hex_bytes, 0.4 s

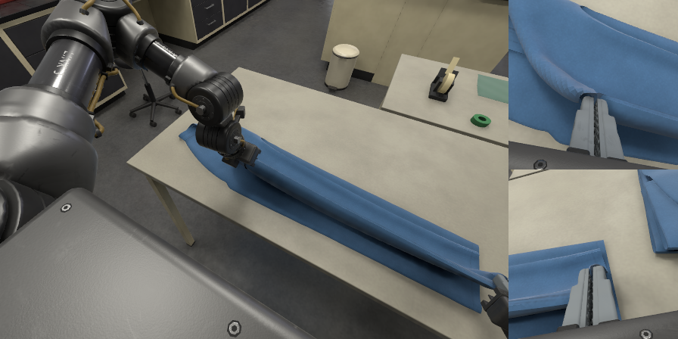R 514 523 112, 43 51 74, 87 0 -50, 3. L -21 515 447, 25 86 44, 87 1 -50, 2. Base. Head 30 52. Camera 625, 0 79 62, 100 0 0

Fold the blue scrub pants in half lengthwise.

6718027F57EA841817F836398058BE7FBA22804FFF800800800800800
